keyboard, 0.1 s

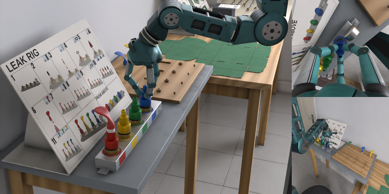R -5 528 1142, 0 100 0, 98 0 -19, 17, tips 0 -16 152, 14 8 152, -17 10 152. Base. Camera 605, 0 43 90, 100 0 0

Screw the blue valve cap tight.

> e4 x15
